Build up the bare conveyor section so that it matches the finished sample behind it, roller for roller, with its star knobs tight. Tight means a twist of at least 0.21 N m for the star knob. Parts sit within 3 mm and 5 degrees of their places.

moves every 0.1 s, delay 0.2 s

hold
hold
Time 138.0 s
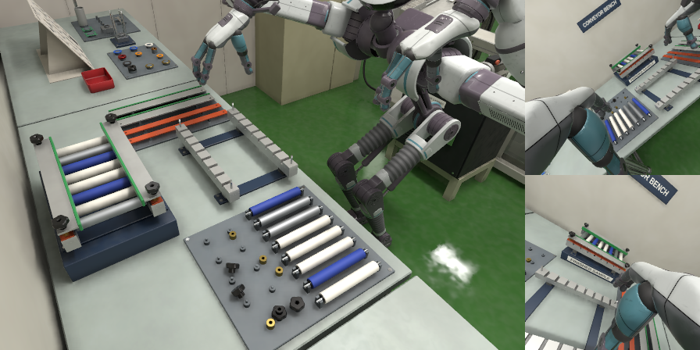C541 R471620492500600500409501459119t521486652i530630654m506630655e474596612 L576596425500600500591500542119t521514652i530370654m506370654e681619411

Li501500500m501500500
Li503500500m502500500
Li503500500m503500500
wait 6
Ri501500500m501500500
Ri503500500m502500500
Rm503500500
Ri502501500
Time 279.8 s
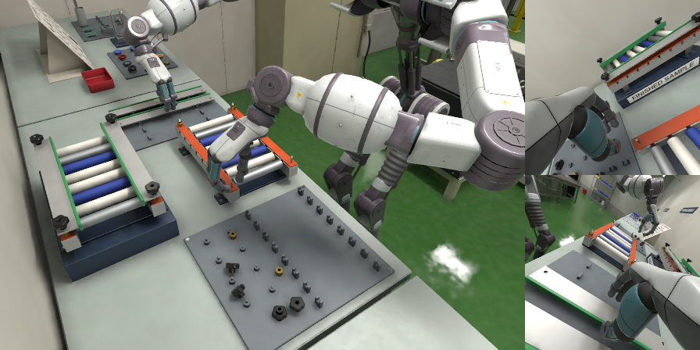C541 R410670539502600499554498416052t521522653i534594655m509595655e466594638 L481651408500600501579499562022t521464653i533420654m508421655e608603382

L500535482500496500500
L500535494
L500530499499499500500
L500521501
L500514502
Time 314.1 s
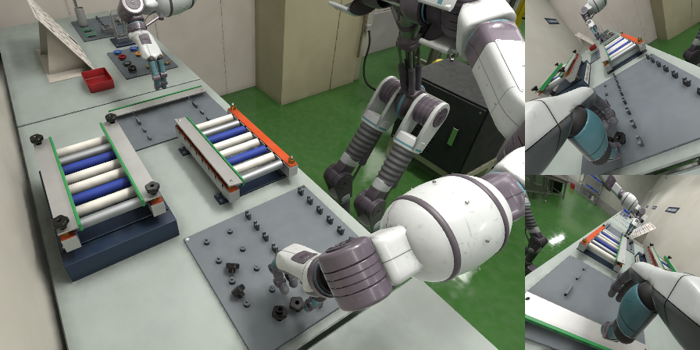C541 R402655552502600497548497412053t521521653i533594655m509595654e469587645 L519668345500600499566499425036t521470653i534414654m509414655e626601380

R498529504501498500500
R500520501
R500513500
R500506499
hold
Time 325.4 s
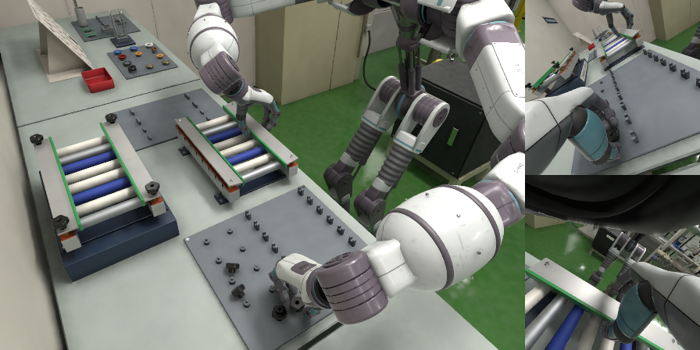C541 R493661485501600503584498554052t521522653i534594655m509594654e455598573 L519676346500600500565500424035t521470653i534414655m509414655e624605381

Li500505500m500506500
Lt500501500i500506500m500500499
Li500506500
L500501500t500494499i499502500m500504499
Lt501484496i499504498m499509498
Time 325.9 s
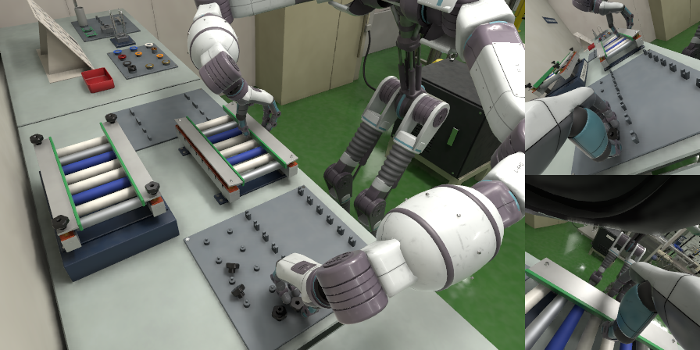C541 R493661485501600503584498554052t521522653i534594655m509594654e455598573 L519676346500600500565500424026t521467654i534422655m509420655e624605381

Lt502483496i499504498
Lt502482495i499506497m499508497
Lt502482496i499508498m500509497
hold
Lt501483496
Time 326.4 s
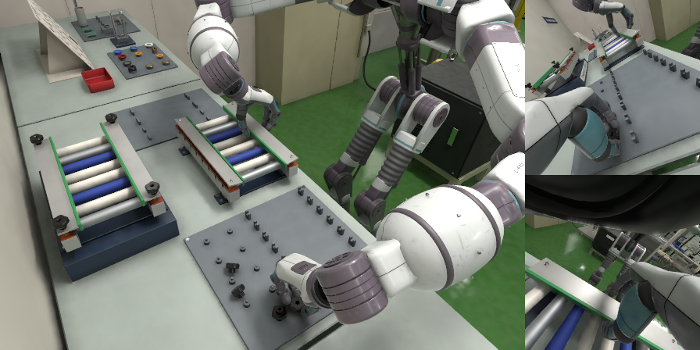C541 R493661485501600503584498554052t521522653i534594655m509594654e455599573 L520676346500600500565500424023t522465653i534423655m508421655e624605381

Lt501482495i498508497m500510496
R500492500 L500497500t501483495
R500477500e497487500 L500491500e503493498
R493469505500504500500e496482509 L500481500i499507498m499509497e504489497
R483474514500510500500e496485525 L500472500e505488497
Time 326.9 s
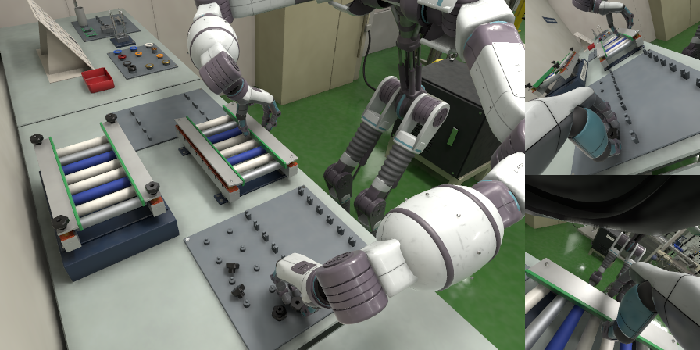C541 R493660485501600503584498554052t521522653i534594655m509594654e455598573 L520676346500600500565500424023t522465653i534423654m509421655e624605380

R473486524500516500500e497491539 L500463500e506486497
R467495528500519500500e499495546 L499454501500500500500e506483496
R465499529500519500500e501497547 L497453510
R466500529500519500500e503498545 L495460524
R467500528500519500500e505498544 L492474538t501481495i498509497m500511496
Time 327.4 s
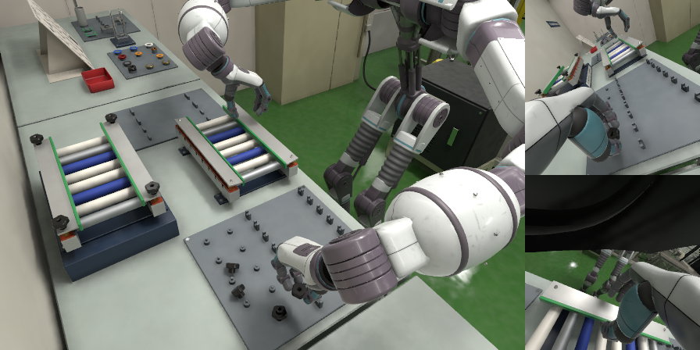C541 R484649493501600503593498536052t521522653i534594655m509594654e453592586 L519660346500600500565500424022t522465653i534423655m509421655e627598379

R467500528500519500500e506497543 L489488547500499500500t501483495i498508497m500510496
R466500528500519500500e507496541 L487497551t501481495i498509497m500511496
R466501529500520501500e508496540 L487501553t501478494i499510497m499512495
R466499528500520501500e509495537 L487500553t501476493i498511497m499513495
R466500528500519501500e510496536 L487500553
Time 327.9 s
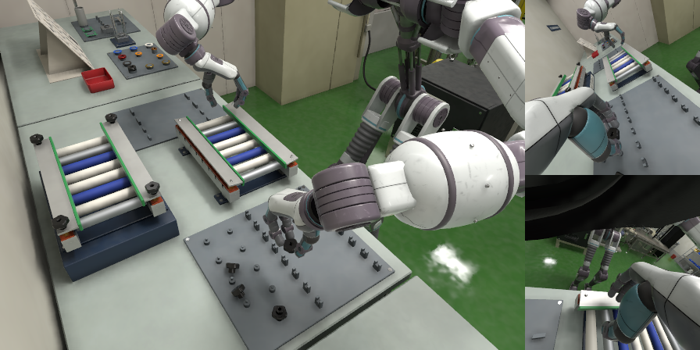C541 R466650507502600502600498503052t521522653i534594655m509594654e455590609 L514648365500600499566499425022t522465653i534423654m509421655e632594378

R466500528500519500500e511497533 L487500553501499500500
R467500529500519500500e511497532 L487501553
R467499529500519501500e512495531 L487500553
R467501529500519501500e512497529 L488501553
R466499528500519501500e512496527 L487498552
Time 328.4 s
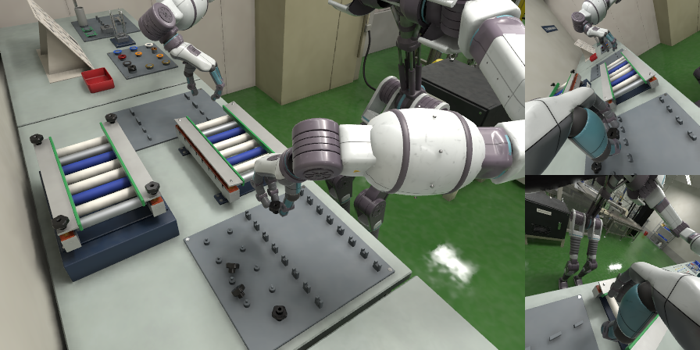C541 R448649521502600502595499468052t521522653i534594655m509594654e460588627 L507648392500600499567499425022t521464653i533423655m508421655e631594378

R466501528500519501500e511496524 L488501552
R466500528500519501500e512496524 L487500552501499500500t502479494i499510497m500512495
R467499528500519501500e512495523 L487499552t502477493i499511496m500513494
R469500527500519501500 L487500553t502479494i499510497m500512495
R471500525500517501500 L487500553t501484496i499507498m500510496
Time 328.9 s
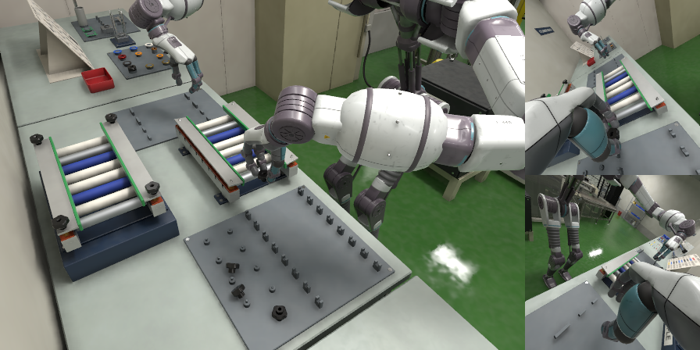C541 R431649535502600502578500438052t521522653i534594655m509594654e466586640 L499648419501600500567499426022t521464653i534423655m509421655e623596379

R475500521500514501500 L487500553t501481495i498508498m499511496
R480501516499511501500 L488500553t501483496i498507498m499510496
R486504512500508501500 L487500552501499501500e469503507
R492507507500505501500 L487499552t501482495e468502508
R497507502 L488500553e465503510
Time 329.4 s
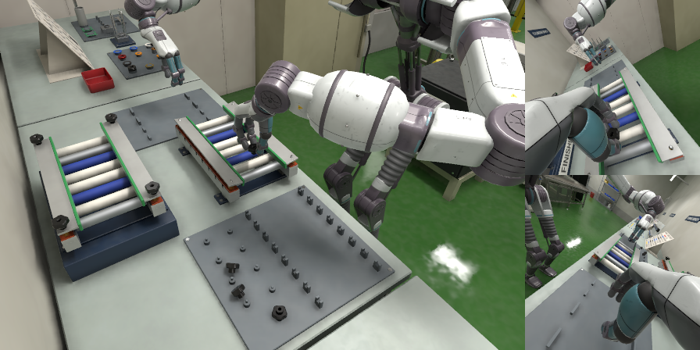C541 R417649547501600501558500418052t521522653i534594655m509594654e470586648 L492648447501600500567499426022t521465653i534423655m509421654e608600381

L487500553t501483495
R500502500500500500500 L487500553
R500500500 L487499552500499500500
L488499552e460503519
L488499553t501481495i499508497m500511495e460502520
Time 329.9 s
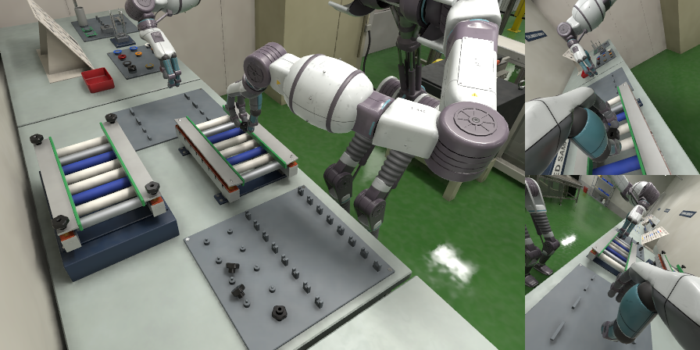C541 R414652549501600501554501416052t521522653i534594655m509594654e471586649 L485648474501600501568500426022t521465653i534423655m508421654e590602386

L487500553t501478494i499509497m500512495e460504523
L487501553t502476493i498510497m500513495e461506525
L488499549500499501500i498510497e463504525
L490500545e467504524
L491501538e473504522
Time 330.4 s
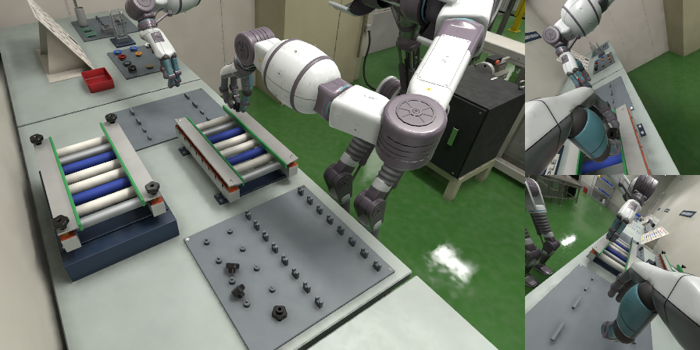C541 R414652549501600501554501416052t521522653i534594655m509594654e471586649 L477648501501600501568500427022t521465653i534424654m509421654e568604398

L492501531t501479494i498509497m499512495e479503518
L495504521t502478494m499513495
L498508510t501483496i499507498m499510496
L499507502m500510496
hold
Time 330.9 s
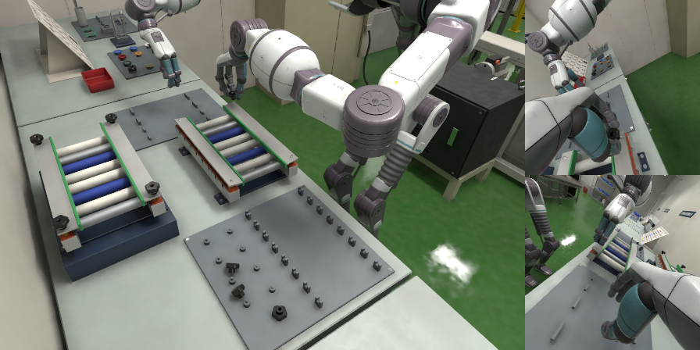C541 R414652549501600501554500416052t521522653i534594655m509594654e471586649 L473649519501600500569499427022t521465653i533424654m509421654e554605408

hold
L500500501
hold
hold
hold
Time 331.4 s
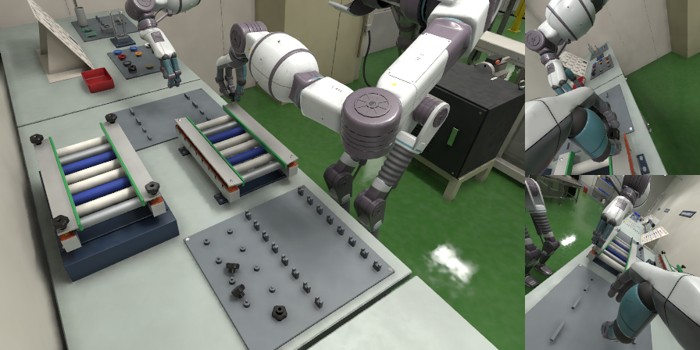C541 R414652549501600501554501416052t521522653i534594655m509594654e471586649 L472651520501600501569500428023t521465653i534424655m509421654e554607409

L500502500
L499504501
L499505501
L499504501
L500504501
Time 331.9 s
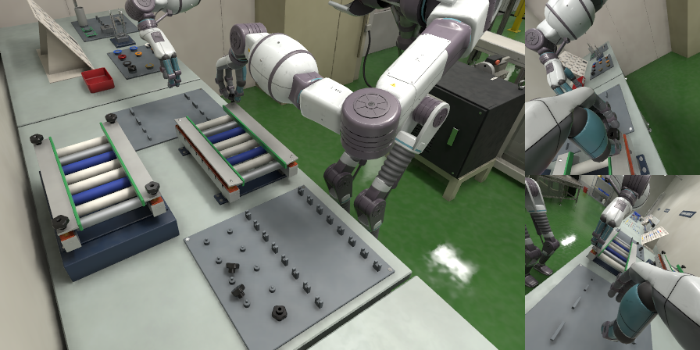C541 R414652549501600501554501416052t521522653i534594655m509594654e471586649 L472652520501600501569500428023t521465653i534424655m509421654e554607409

L500503500
L500502500
L500502500
L500502500
L500502500
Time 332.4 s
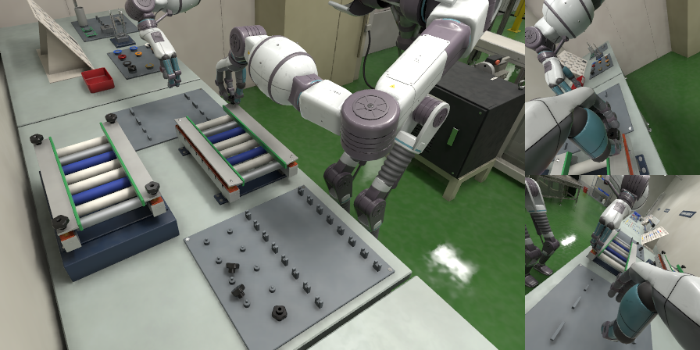C541 R414652549501600501554500416052t521522653i534594655m509594654e471586649 L472654521501600501569500428022t521465653i534424654m509421654e554608409

Lt502480494m499511495
Lt502481495
Lt502479494i498508497m499512495
Lt502477493i498509497m500513495
Lt502476493
hold
L500501500500501500500
L500501500500508500500
L500501500500516500500
L500501500500520500500
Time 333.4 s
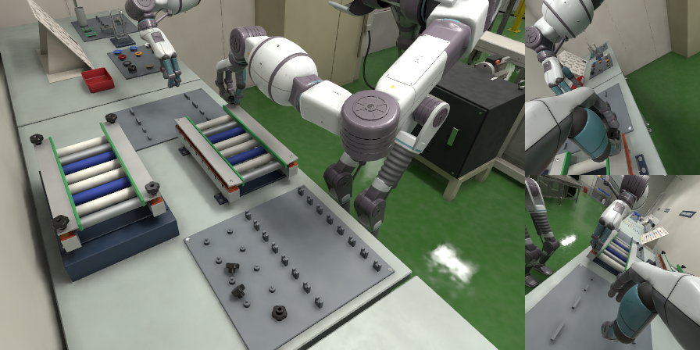C541 R414652549501600501554500416052t521522653i534594655m509594654e471586649 L472654520501600501569500427022t521465653i534424654m509422654e554609409

L500501501501520500500
L500501501501520499500
L500501500500519499500
L500499501500513500500
L500496501500505500500e497495501
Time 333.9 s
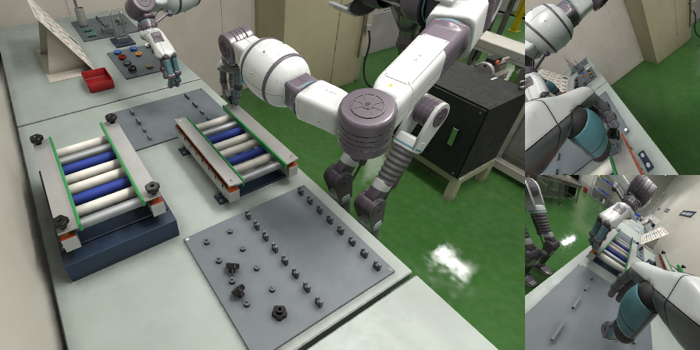C541 R414652549501600501554501416052t521522653i534594655m509594654e471586649 L472654520500600501542501409022t521465653i534424654m509422654e552608411

hold
hold
hold
L500498501500508500500
L500499501500518500500
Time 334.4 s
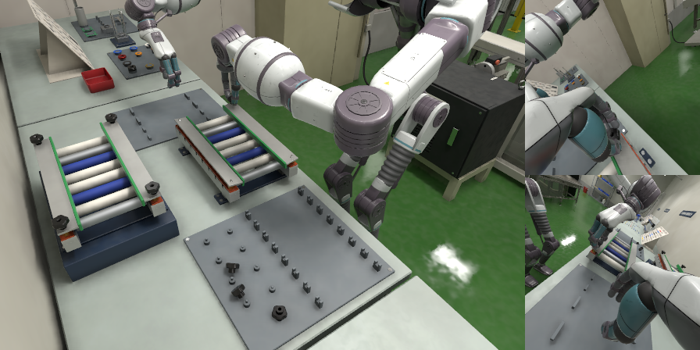C541 R414652549501600501554500416052t521522653i534594655m509594654e471586649 L472654520501600501532501405022t522465653i534424654m509422654e551607412

L500500501500530500500e485510519
L500499501500541500500
L500499501500549499500
L500499501499554499500
L500499501499557499500t500489498i499504499m499506498
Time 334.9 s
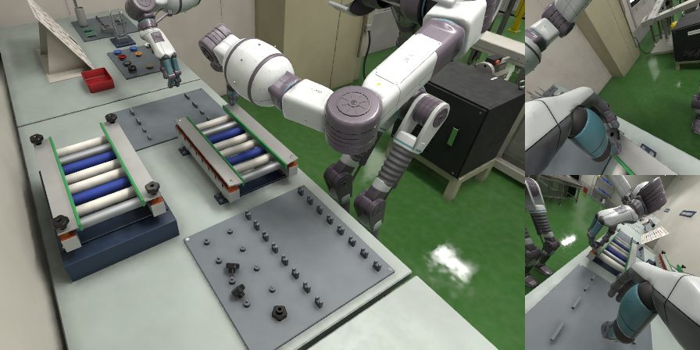C541 R414652549501600501554501416052t521522653i534594655m509594654e471586649 L472654520500600501494501400022t522466654i534424654m509422654e545610418

L500499501499557499500t499500500i499500500m500499500e463479546
L501499502499543499500t499500500i500499500e472472532
L504501502498520500500t499500500e486477513
L506502502t499499499i500499500m500499500e497488501
L508501502t499499499i500498500m500498500e500496498
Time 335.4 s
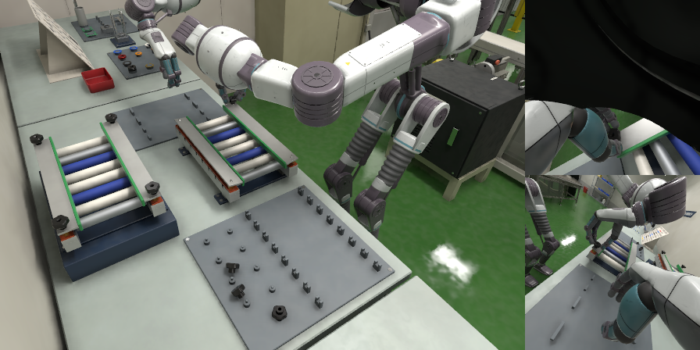C541 R414652549501600501554501416052t521522653i534594655m509594654e471586649 L472654521500600502417502444026t523468654i533423655m509421654e529604438

L508502506499498499500t499500499i500494500m500494500
L505502512500497499500t500498499i500492500m500493500
L505501516500496500500t500494498m500495500
L507501516500495500500t499490498
L510501513500495500500t500485498
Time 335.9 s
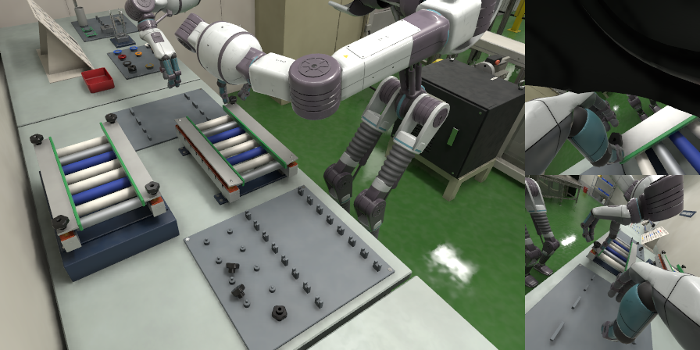C541 R414652548501600501554501416052t521522653i534594655m509594654e471586649 L474654523500600501416500446042t522479654i534417654m509416654e528601438

L513501509500495499500t502481498
L515501503500494499500t506480498
L515501497500494500500t510483498
L511501492500494500500t508493500e509500484
L508501489500494500500t507500501
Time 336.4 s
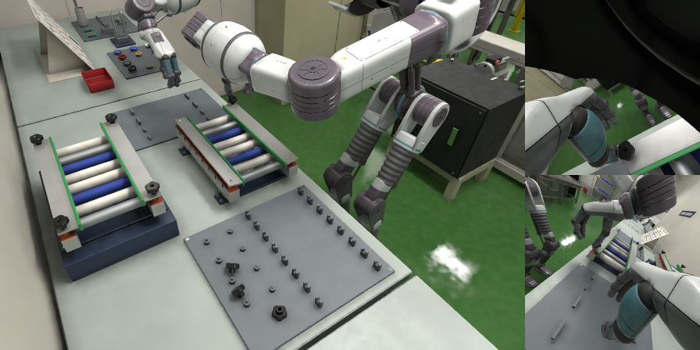C541 R414652549501600501554500416052t521522653i534594655m509594654e471586649 L478654529500600500421501439035t516469652i534414655m509414654e529603438

L503501488500494499500t501506502
L499501488500494499500t499508502
L495500490500495500500t498509502
L491501491500495500500t497511502
L487501493500495500500t496513502
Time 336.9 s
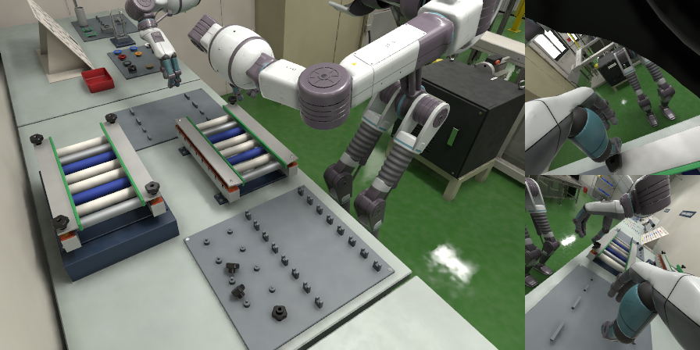C541 R414652549501600501554500416052t521522653i534594655m509594654e471586649 L482654525500600500427501431027t524462652i534414655m509414654e533603430

L484501497500495500500t493515502
L483502502500495500500t491515502
L484502508500495500500t488513501
L488501513500495500500t487506499e494498509
L494500516500496501500t489498499e495498507
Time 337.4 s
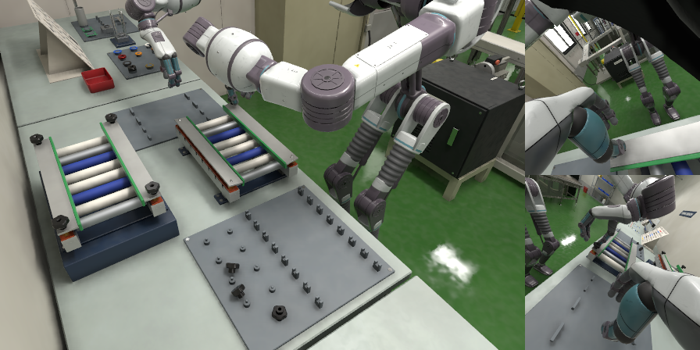C541 R415652548501600501554501416052t521522653i534594655m509594654e471586649 L477654522501600500434501425039t529473654i534414655m509414654e534604430

L500499515500496501500t493493499e497499504
L505500514500495500500t497490499e500502502
L508500510501495500500t502488499e502502498
L511500508501495500500t506486499
L513501502500495500500t510486499
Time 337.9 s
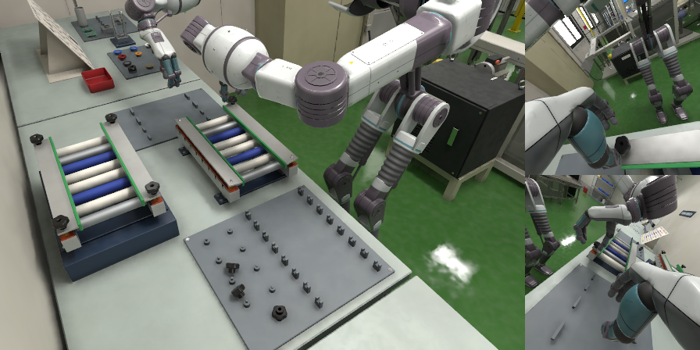C541 R414652549501600501554500416052t521522653i534594655m509594654e471586649 L474655528501600500441500419048t512482653i534414655m509414654e532603433

L514500498500495500500t514487500
L512500493500494500500t514494500
L509501489500494500500t514500501
L503501486500494500500t508504501
L497502487500494499500t504506502
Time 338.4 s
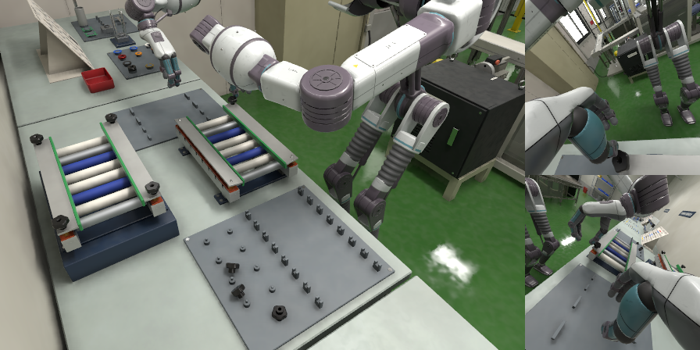C541 R414652549501600501554500416052t521522653i534594655m509594654e471586649 L479654530500600500448500415028t519463651i534414655m509414654e535604429

L493501490500495499500t498505501
L490501492500495500500t495506501
L488500495500495500500t494506501
L485500498500495500500t492507501
L484500503500495501500t489507501
